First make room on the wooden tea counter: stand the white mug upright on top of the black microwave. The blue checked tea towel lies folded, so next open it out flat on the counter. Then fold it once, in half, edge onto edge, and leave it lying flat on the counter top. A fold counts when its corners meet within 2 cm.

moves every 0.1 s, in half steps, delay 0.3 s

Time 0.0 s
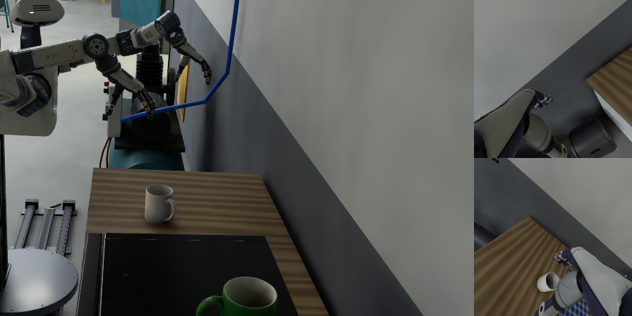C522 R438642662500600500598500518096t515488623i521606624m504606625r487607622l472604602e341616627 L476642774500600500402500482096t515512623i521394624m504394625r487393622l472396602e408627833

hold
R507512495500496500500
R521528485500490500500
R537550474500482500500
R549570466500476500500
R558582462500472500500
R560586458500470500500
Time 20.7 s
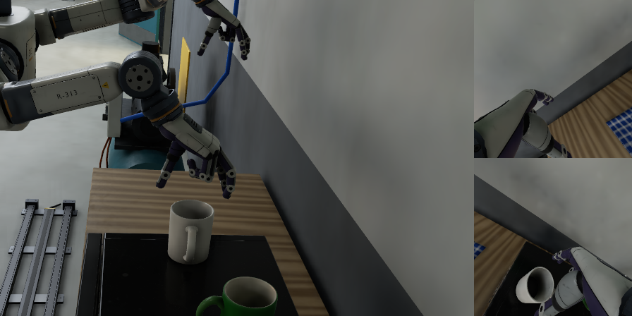C522 R496613487500600500600500500096t515490624i524602625m506603626r490540566l478539560e394589478 L501584633500600500402500482096t515510624i523399625m506397625r490460567l478461560e433569693

R482498588t500509500i500489500m500488500 L448588540t500488500i500512500m500512500
R482500588t500509500i500489500m500488500 L448590540t500489500i500512500m500512500e476550567
R482502588t500508500i500488500m500488500 L449590538t500490500i500505500m500512500e470544566
R480506588t500508500i500494500m500494500 L449588538t500492500i500505500m500505500e469548559
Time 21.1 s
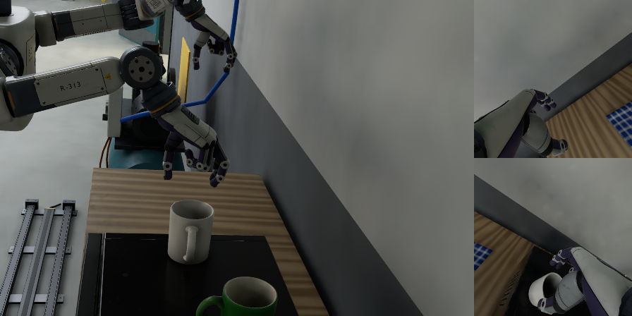C522 R493612499500600499600500500066t515505625i524585626m506587626r490540566l478539560e393588478 L494596639500600500402500482061t515492624i524417626m506414625r490460566l478461560e432577704

R478512591t500509500i500495500m500494500 L448590540500504502500t500497500m500504500e462554562
R473526593500502502500t500500499m500497499 L448586540500506502500t500497500
R469540594500504502500t501508498i499493499m500492498r500501498l501500498 L448586540500510500500t500496499i500503499m500504499r500500499
R466552585500504500500t500504499i500497499m500498499r500500499l501500500 L453576534500512500500t500500499i500501500m500501500
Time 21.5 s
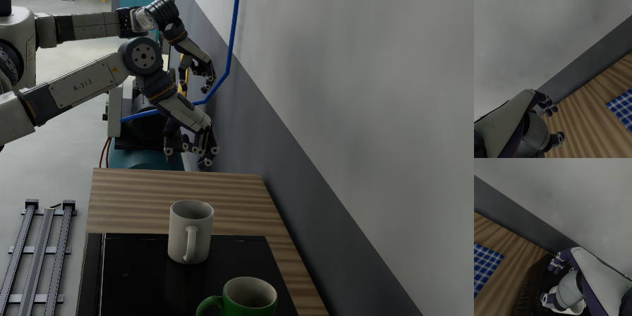C522 R490613518500600500600500500042t515516625i524572626m506573626r490540566l478539560e400599480 L483615647501600500402500481037t515480625i524427626m506428625r490460566l478461560e427588717

R464566579502504500500t501513498i500495499m500496499r500500498l500500498 L458570529500516502500t500499500
R463576571502506500500t500500501i500502500m500501500r500500501l500500501 L463560524500518502500t500501500i500499500
R462582564500508502500t500506499i500498499m500497499r500500499l500500499 L470552521500518500500
R462586562500508502500t499496501i500504501m500503501r500500501l500500501 L472548521500520500500e456520533
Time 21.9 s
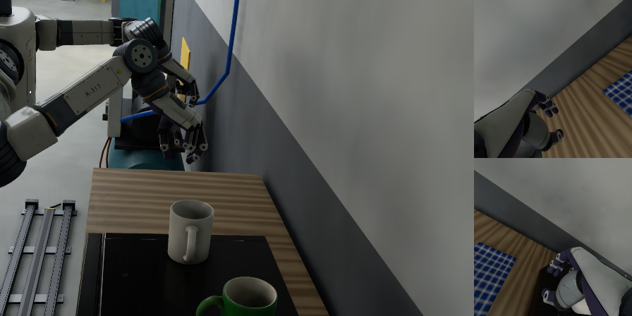C522 R485620536500600499600500498029t516523624i523566625m506567624r490540565l479539559e407608483 L473632655500600500401500488030t515476624i524431625m506431625r490460566l478461560e418598729

R463586560500506500500 L474548522500520500500e453516534
R463586560500506500500 L472546521500520500500e454514530
R461586560500508500500 L472546519500520500500
R461586560500508500500 L472546519500520500500
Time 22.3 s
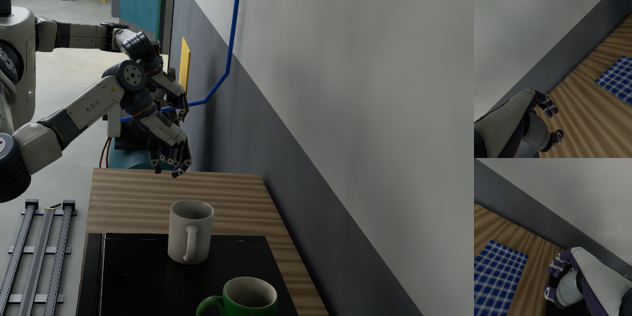C522 R477636550500600500600500493023t516528623i523566624m506566624r490540565l478539559e409615486 L467643660500600500400500501032t515477624i524430625m506430625r490460566l478461559e409604737

R463584558500506500500 L474546522500520500500
R463586560500506502500 L472546521500520500500
R463586560500508500500 L472546521500520500500
R463586560500508500500 L474546522500520500500
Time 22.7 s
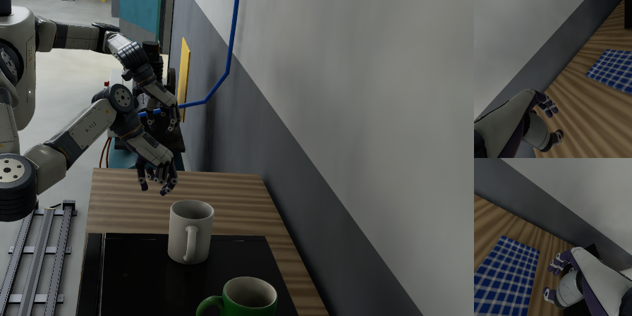C522 R470654562500600500599500488030t515524624i523569626m506569625r490540566l478539559e412628492 L461653664500600500401500515032t515477624i524430625m506430625r490460566l478461559e400607743

R461586560500508500500 L474546522500520500500
R463586558500506500500 L472546519500520500500
R463586558500506500500 L472546519498520500500
R464582556500508500500 L472546519500518502500
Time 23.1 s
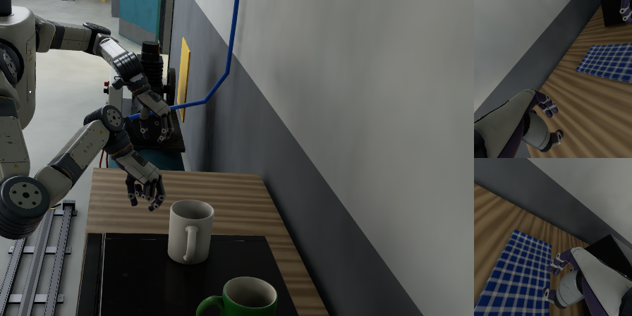C522 R463669573500600500599500483030t515524624i523569626m506569625r490540566l478539559e413643502 L456661668500600500404500527032t515477624i524430625m506430625r490460566l478461559e390610748

R466576555500508500500e485548550 L476542518500516500500
R472564546 L481534515500514500500
R480548533500504500500 L486526512500512500500
R487530518 L491514506
